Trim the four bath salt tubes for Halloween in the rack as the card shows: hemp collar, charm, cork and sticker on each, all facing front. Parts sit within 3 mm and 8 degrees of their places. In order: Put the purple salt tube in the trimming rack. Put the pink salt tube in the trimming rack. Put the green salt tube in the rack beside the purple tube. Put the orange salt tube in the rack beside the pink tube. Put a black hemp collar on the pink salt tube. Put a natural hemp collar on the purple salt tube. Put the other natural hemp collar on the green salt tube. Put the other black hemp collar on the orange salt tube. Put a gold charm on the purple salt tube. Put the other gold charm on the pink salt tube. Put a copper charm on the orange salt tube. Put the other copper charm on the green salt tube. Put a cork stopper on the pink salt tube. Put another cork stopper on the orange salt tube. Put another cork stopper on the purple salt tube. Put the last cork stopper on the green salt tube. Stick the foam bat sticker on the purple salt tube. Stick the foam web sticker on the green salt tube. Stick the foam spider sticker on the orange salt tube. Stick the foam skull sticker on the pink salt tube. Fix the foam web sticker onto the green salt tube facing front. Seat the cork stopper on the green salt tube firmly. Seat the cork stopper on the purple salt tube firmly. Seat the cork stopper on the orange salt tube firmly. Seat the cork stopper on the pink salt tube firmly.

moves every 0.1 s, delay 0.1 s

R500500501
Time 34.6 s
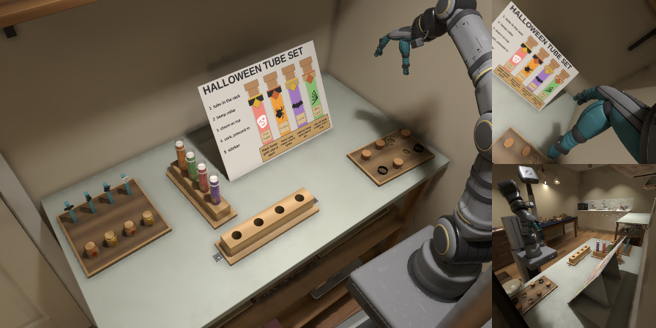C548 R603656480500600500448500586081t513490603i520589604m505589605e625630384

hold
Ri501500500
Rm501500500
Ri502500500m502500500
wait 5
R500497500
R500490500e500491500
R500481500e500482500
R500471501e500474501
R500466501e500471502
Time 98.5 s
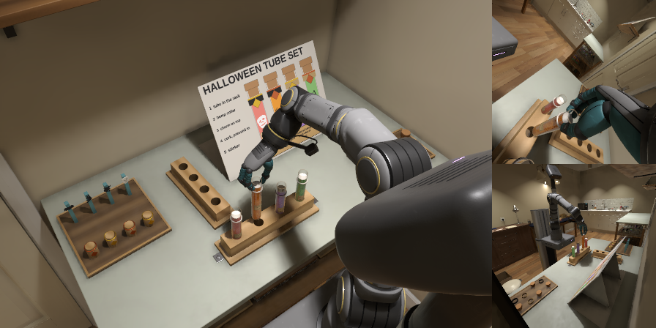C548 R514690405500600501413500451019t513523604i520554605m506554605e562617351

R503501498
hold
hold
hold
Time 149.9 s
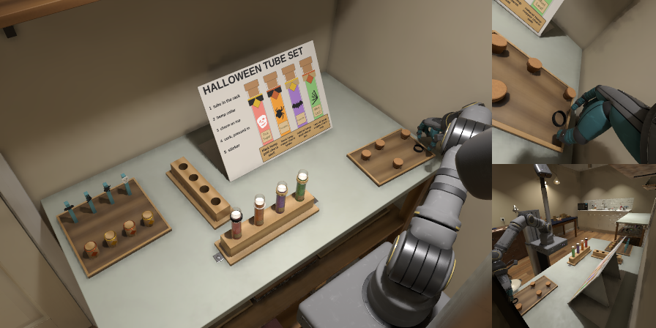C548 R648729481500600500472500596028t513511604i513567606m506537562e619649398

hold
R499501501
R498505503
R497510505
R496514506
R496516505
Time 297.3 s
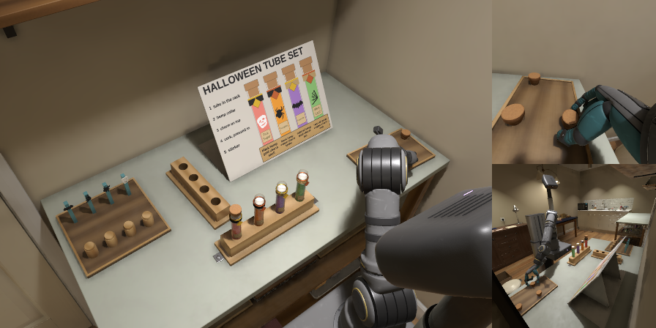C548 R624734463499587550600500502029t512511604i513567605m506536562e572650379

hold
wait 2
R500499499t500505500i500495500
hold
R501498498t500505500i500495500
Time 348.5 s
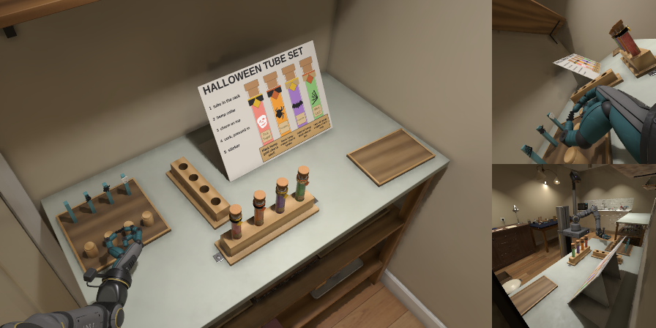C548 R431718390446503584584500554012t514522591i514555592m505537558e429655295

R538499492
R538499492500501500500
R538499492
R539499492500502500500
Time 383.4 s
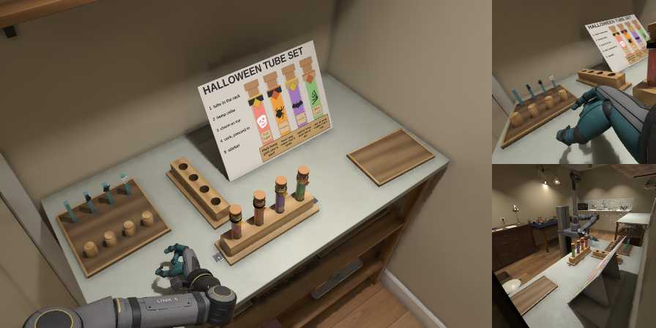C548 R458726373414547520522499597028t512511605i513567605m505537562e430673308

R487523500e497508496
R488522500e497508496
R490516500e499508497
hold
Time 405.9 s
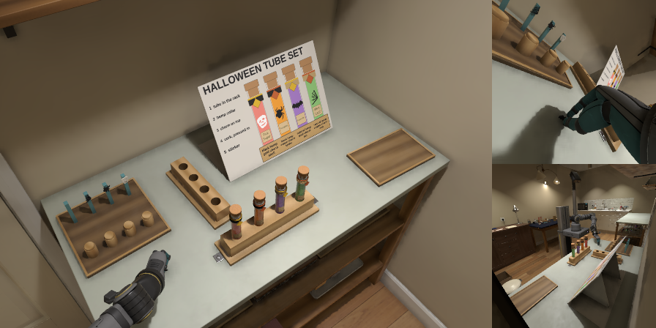C548 R455738374505596527516473595000t513532605i514547605m505537562e421678268

R500501498494501501500t499500500
R500501498
R500501498497500500500
R500500498
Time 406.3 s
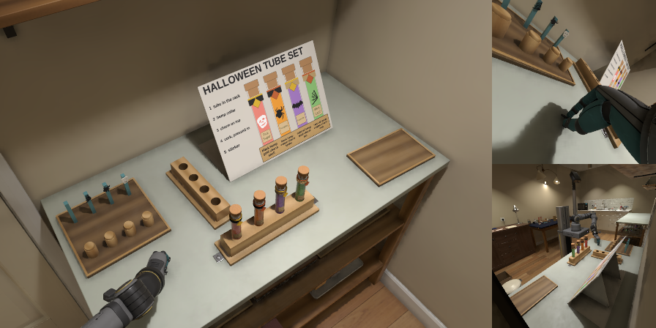C548 R455739373504598521517478596000t513531605i514547605m505537562e421673270

hold
hold
hold
hold
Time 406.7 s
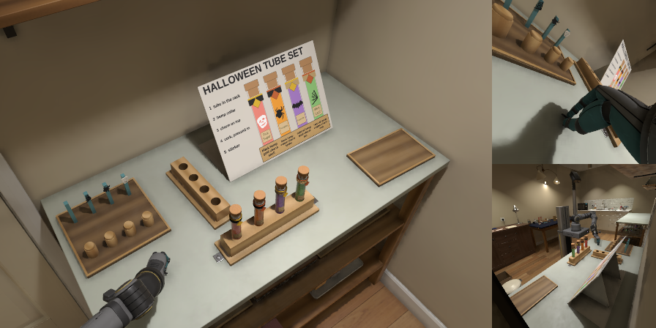C548 R455739373504598520516480597000t513531605i514547605m505537562e421672271

hold
Rt500497500i499503500
R501500502497500501500t500491500i499509500
R501500502494500501500t500489500i499511500
R501500503491500502500t500489500e503479520
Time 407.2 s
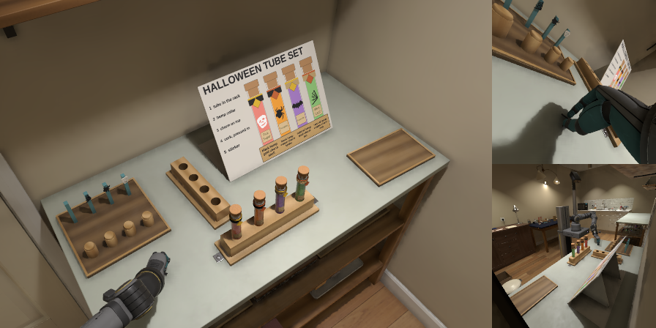C548 R455739373504598520516480597000t513530605i513548605m505537562e421672271

R500500502489500502500t500491500
R500500502488500502500t500492500
R501499502489500502500t500494500
R501499502491500502500
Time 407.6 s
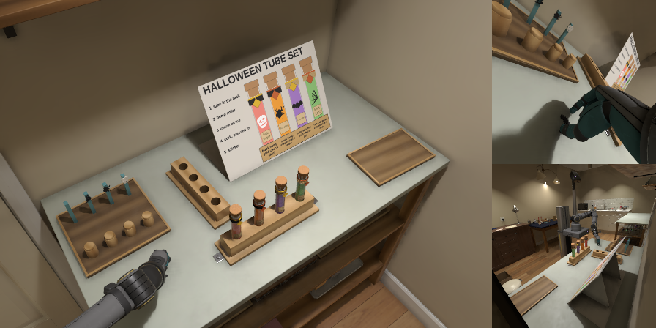C548 R455739373502600510517490598015t513519604i513558605m506537562e422665277

R501499502493500501500t500501500
R501499501495500501500t500503500
hold
hold
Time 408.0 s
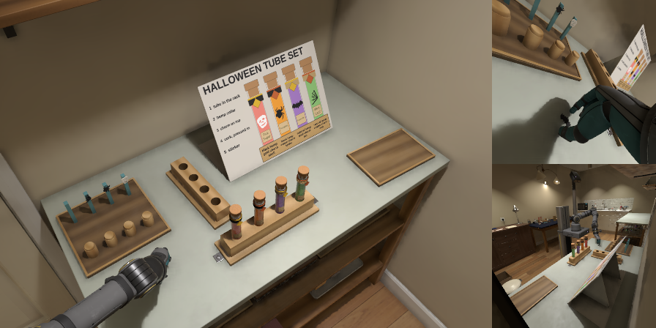C548 R455739373500600502517498599018t513517604i513558605m506537562e424660281

hold
hold
R500496500
R500492500500498500500
R500490500500494500500
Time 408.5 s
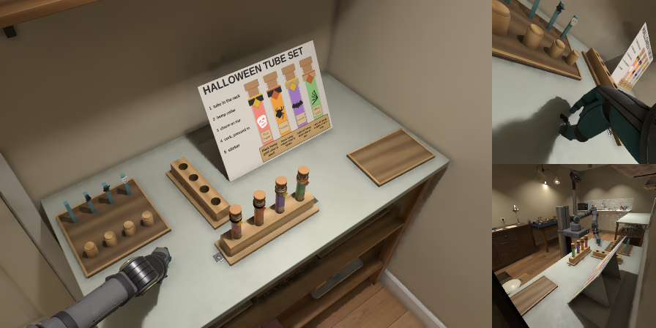C548 R455739373500600500517500599016t513519604i513558605m506537562e424659282

R500491501500489500500e500500501
R500493501500483500500e500503505
R500494502500478500500e499506508
R500495501500475500500e501505513
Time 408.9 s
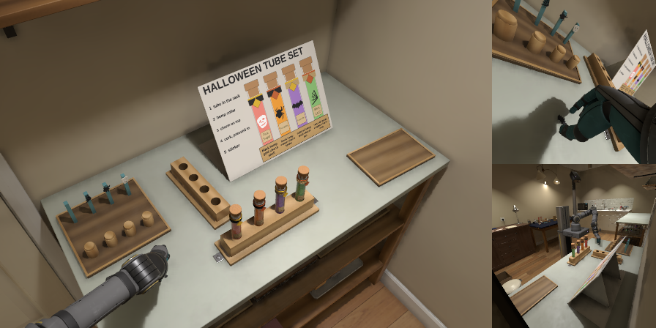C548 R455736373500600500508500600016t513519604i513559605m506537562e424659282

R500494502500474500500e501505515
R500495502500473500500e502504518
R500496502500473500500e503504520
R500496502500473501500e504502522
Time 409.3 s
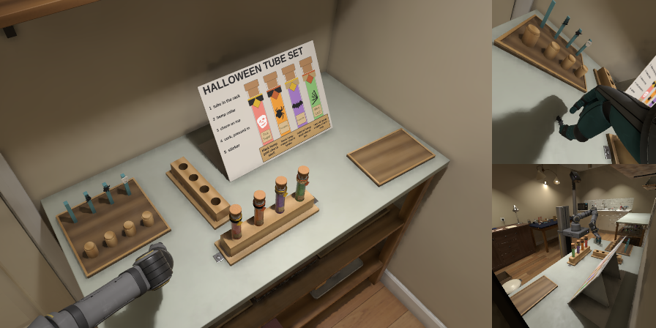C548 R455734373500600500482500598016t513519604i513559605m506537562e424660285

R500497502500473501500e505501523
R500498501500473501500
R501500501501473501500
R501501501501473502500e508504527
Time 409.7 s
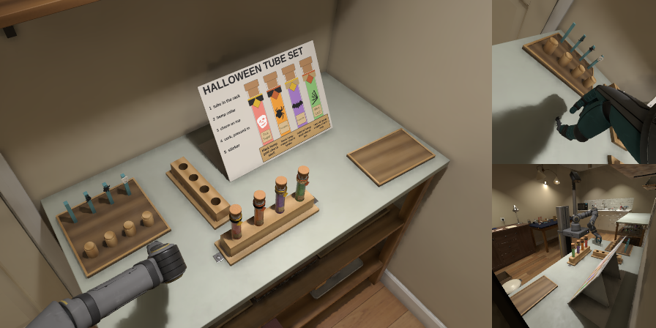C548 R455733373500600500458500591016t513519604i513559605m506537562e426661292

R501502501501473502500
R501503501501473502500
R501503501501473502500
R501503501501473502500
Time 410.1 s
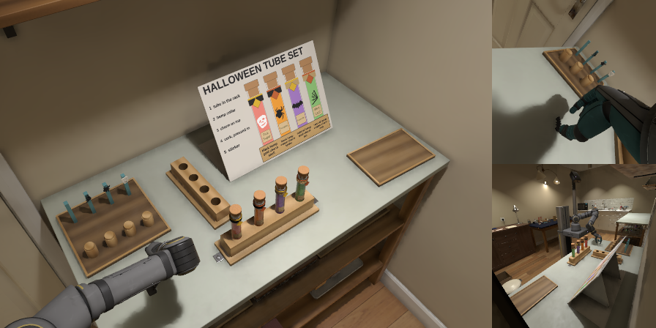C548 R455734374499600501432498573016t513519604i513559605m506537562e428662300

R501503500501473502500e511509525
R501503500501473501500
R500503500501474501500
R500502500501476501500
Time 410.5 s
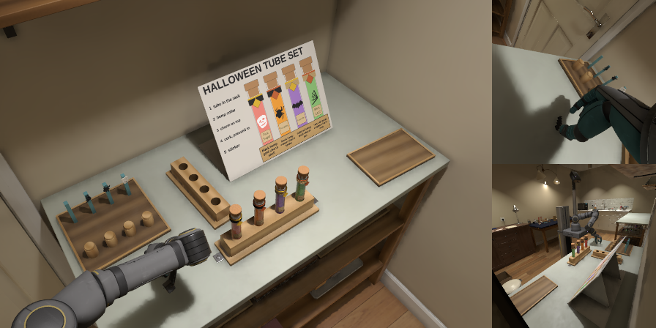C548 R455735374497600502414496551016t513519604i513559605m506537562e431664307

R501501501500480501500
R501500501500487501500
R501500501500493501500
hold
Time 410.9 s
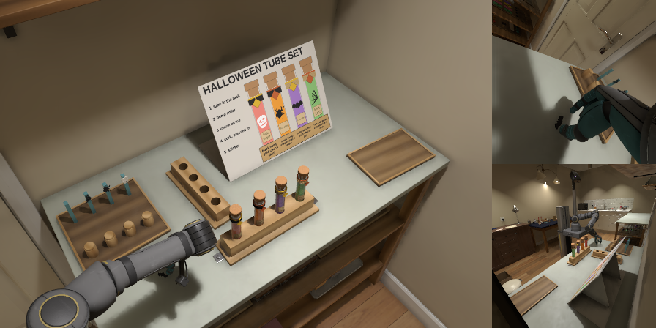C548 R455735374496600502405495532016t513519604i513559605m506537562e434666313

hold
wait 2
Rt500497501i500505501
Rt500488502i500515502
Rt500478501i500524500
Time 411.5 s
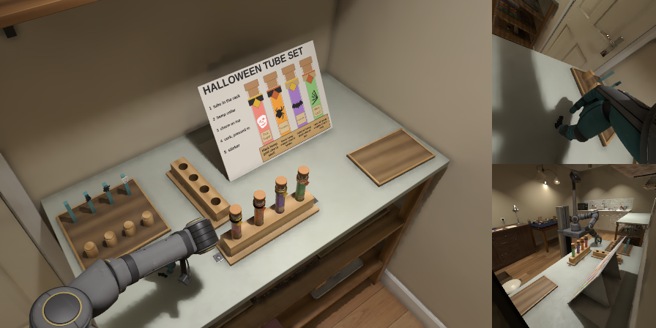C548 R455736374495600501404495528017t513519604i513559606m506537562e434666313

Rt500476499i500524498
Rt500480497i500517496
hold
hold
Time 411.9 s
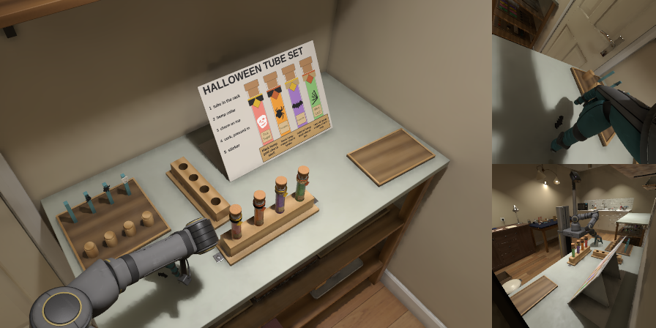C548 R455736374495600501404495528053t512495605i512585605m505537562e434666313

hold
R500501499t500502501i500497501
R499502499t500508501i500492496
R499504499t500511497i500489491
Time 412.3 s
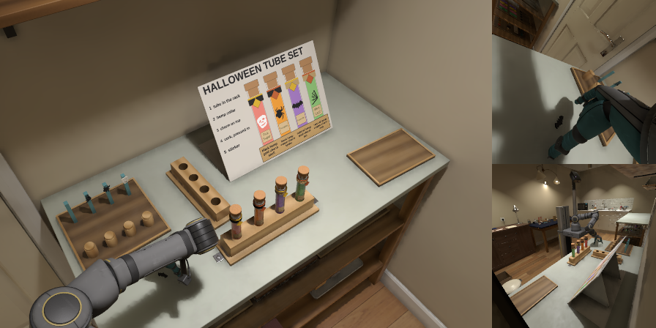C548 R455736374495600501404495528059t512490603i512585605m505537562e434666313

R499505500t500512494i500490489
R499506501i501491489
R499507501i501491493
R500508501t497498492i500497496
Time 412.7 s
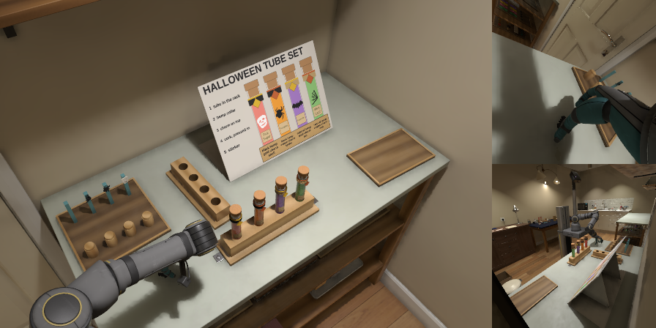C548 R455737374495600501404495528031t516509603i513569594m505537562e434666313

R500508500i500498498e499508501
R500507500t499499488i500499500e499508501
R500506500t500505491i500498500e499505500
R500506500t500500499i500498500e500504501
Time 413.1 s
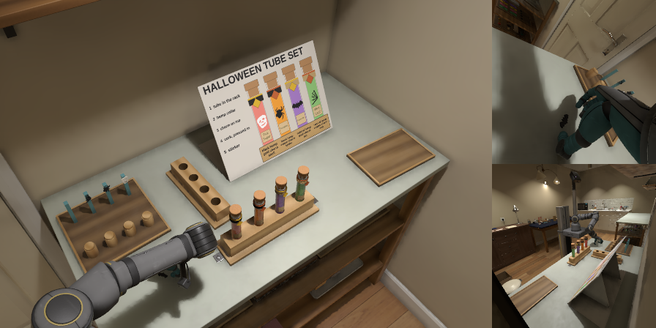C548 R454740374495600501404495528031t513507595i513566591m505537562e434668314

R500506500t500504501i501495499m500500499
Rt500502498i500499500m500500501
R501503500
Rt500500497i500502501m500500501
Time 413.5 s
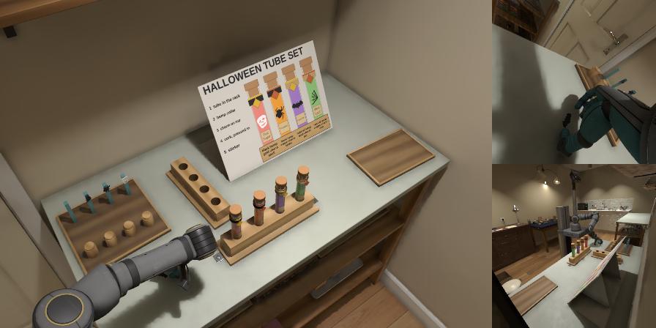C548 R454741374495600501404495528026t513511593i514563591m505537562e434669314

Rt500502499i500501500
Rt501502500i500501500
R500500501t501502500
Rt500501500
hold
R500500500
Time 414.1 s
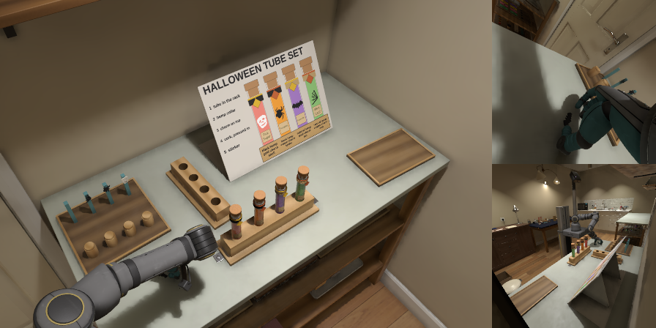C548 R455742374495600501404495528024t514514591i514564591m505537563e434669314

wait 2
R500501500500501500500
R501502499500503500500
hold
R501502499
R500502500
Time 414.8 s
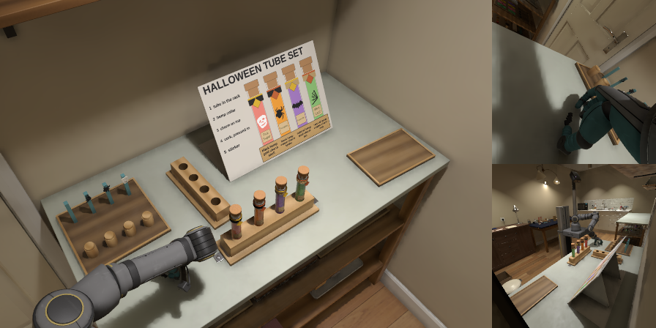C548 R455742373495600502405495530024t514514591i514564591m505537563e434669314

hold
hold
hold
hold
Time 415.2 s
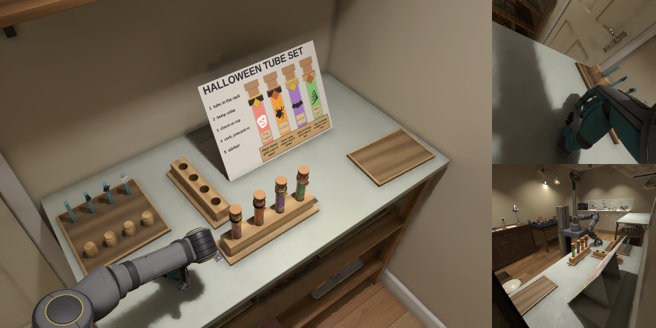C548 R454743373495600502405495531024t514514591i514564591m505537563e434669314

hold
hold
R500501500
hold
R500502500
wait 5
R500500501t500504500i500495500
hold
Rt501504500
Rt501503500i501495500
Ri501495500
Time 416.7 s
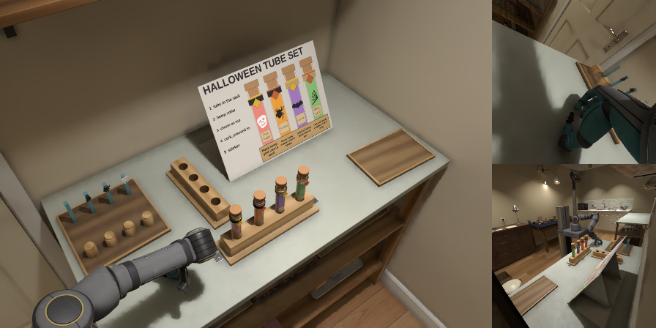C548 R454743373495600502405495531019t513517590i514560591m505537563e434670314

R501500500t500502500
Rt500503500i500495500
Rt500503500i500495500
Rt500504500i500495500
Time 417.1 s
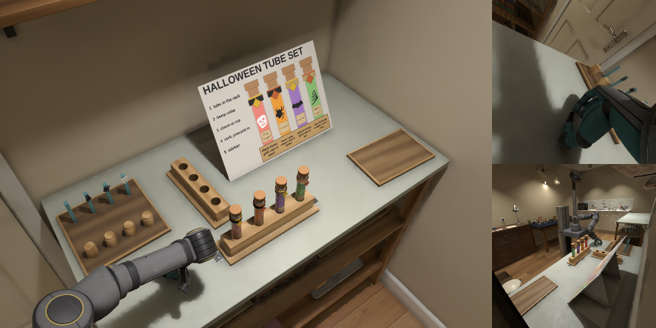C548 R455743373495600502405495531013t514520590i515555591m505537563e434670314

Rt500500499i500499499m500500499
Rm500500498
hold
Rm500500498
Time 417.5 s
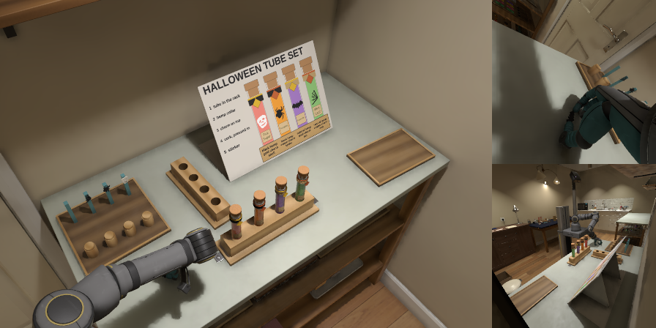C548 R455743373495600502405495531013t514520590i515554592m506537562e434670314

R500501500
hold
hold
R500501500
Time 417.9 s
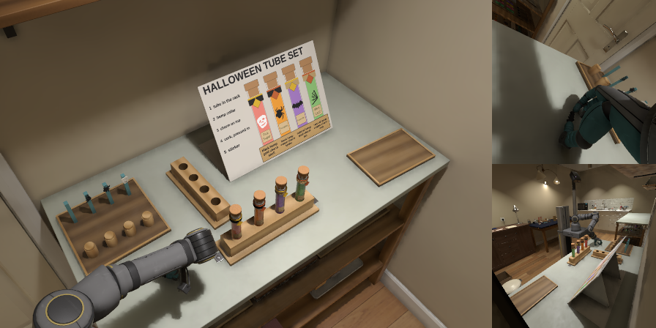C548 R455743373495600502405495531013t514520589i515554591m506537560e434670314

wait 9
R500498500
R500495500
R500493500
R500492500
hold
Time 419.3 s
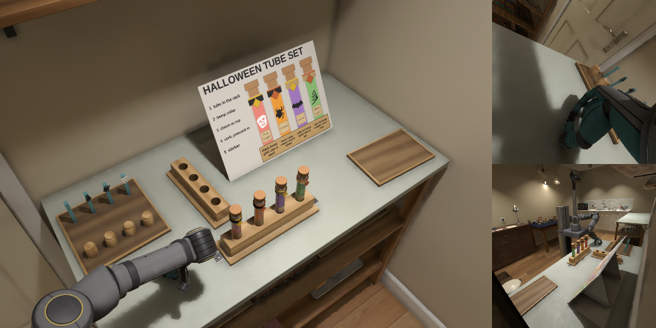C548 R454742373495600502405495531013t514520590i515554591m506537560e434669313

hold
hold
hold
Rt500501501i500498500
Ri500498499m500500499
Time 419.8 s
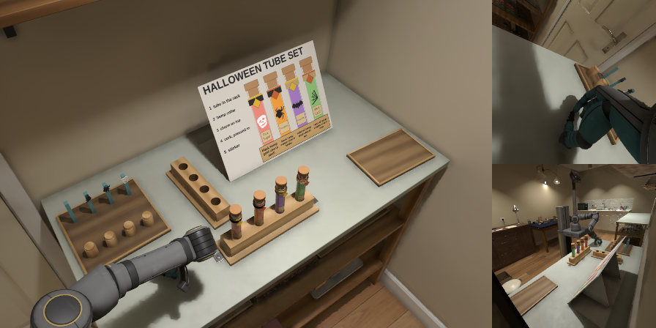C548 R454741373495600502405495531013t514520590i515554591m506537560e434668313

Ri500497499m500500498
Rt500502500
Rt500502499
Rm500500499
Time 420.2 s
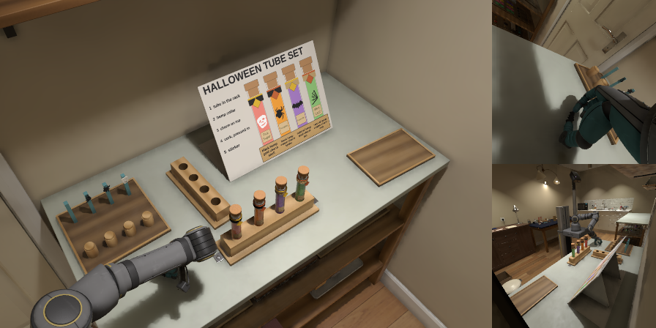C548 R454741373495600502405495531012t514520591i515554591m506537558e434668313

hold
hold
R500493501
R500487501
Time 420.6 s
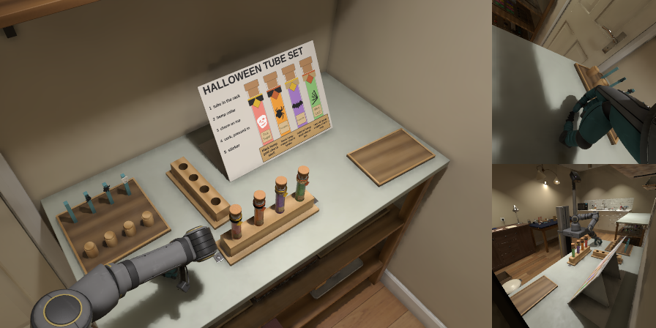C548 R454741373495600502405495531012t514521591i515554592m506537558e434668313

R500482500
R501480500
R501479500498503501500
R502478502496507503500
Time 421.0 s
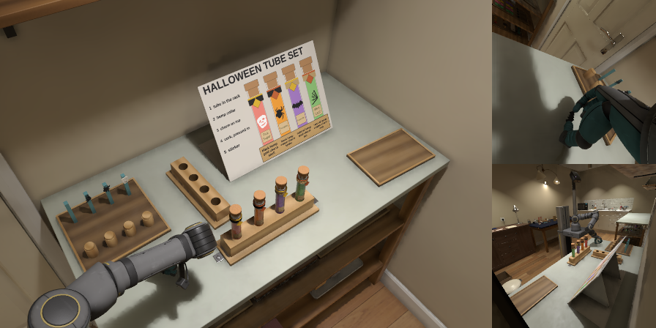C548 R454738373495600502405495531012t514521591i515554592m506537558e434666312

R503479503493512505500e503489500
R504481504492517507500e504490501
R504483505490520508500
R504485505490522508500
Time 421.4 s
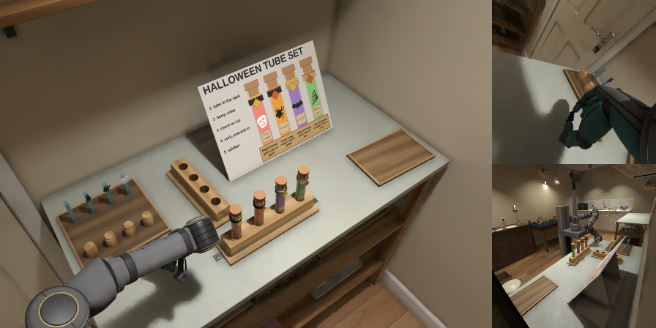C548 R455731374491600497409493540012t514521591i515554592m506537558e434662312

R504486505489522509500
R504486505489523509500
R504486504489523509500
R504486504489523509500
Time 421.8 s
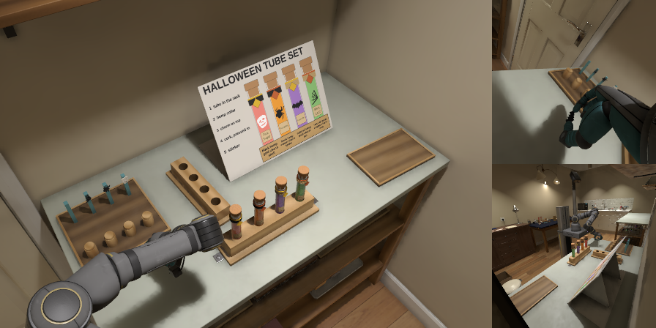C548 R456727375482598490419491558012t514521591i515554592m506537558e436659313

R504486503489522509500e503489498
R505487503489522509500e502490497
R505487503489523509500e502491497
R505488503489523510500
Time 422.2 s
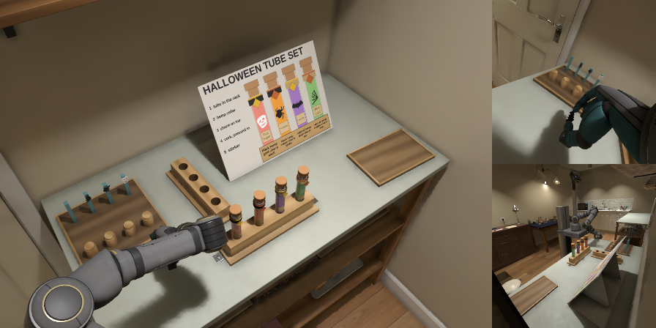C548 R457722376469594484438493578012t514521591i515554592m506537558e438655312

R506488502490522511500
R508490500491522512500
R510490499493521514500
R512492498494521515500
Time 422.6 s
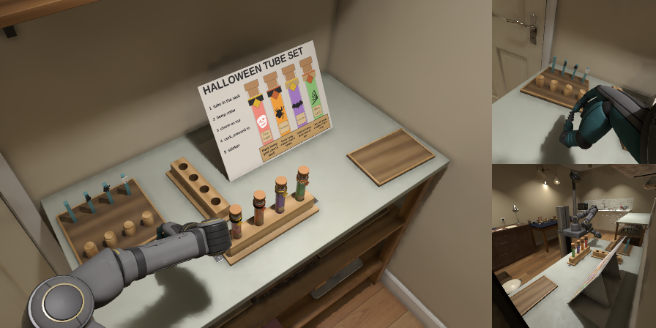C548 R458718376455588483459497591012t514521591i515554592m506537558e439651311

R513493497496520517500
R513494496497520518500e510490503
R514495495498519519500
R514496494498519519500
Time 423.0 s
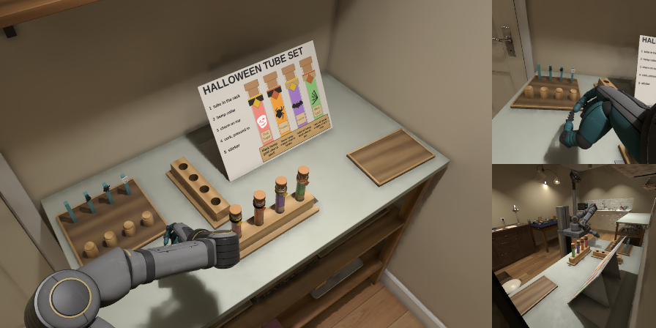C548 R461716375438578490480497598012t514521591i515554592m506537558e442647312

R514496494499519519500
R514496494499519519500
R516497494499519519500
R518498494499519518500e514494508
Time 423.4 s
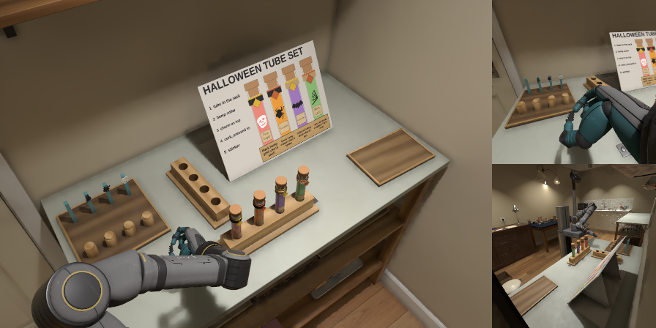C548 R464714374423564503501496600012t514521591i515554592m506537558e446644313

R524498495501519518500e516497512
R529498496502520517500e518500515
R539500498504521516500e523503521
R547501499505521515500e528507526
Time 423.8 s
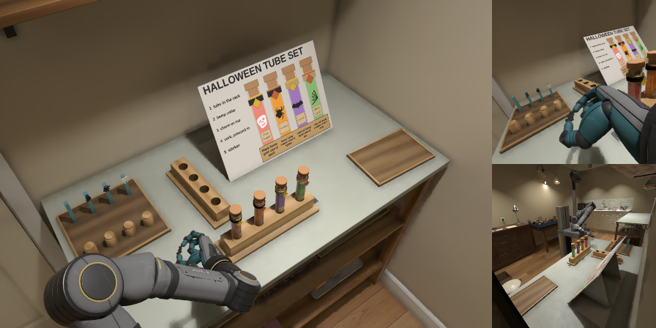C548 R469713373415550517519498598012t514521591i515554592m506537558e451643316

R553502500506522514500e532510529
R556501500506522514500e535511528
R556500500507522514500e536510525
R555500501507522513500e536511522
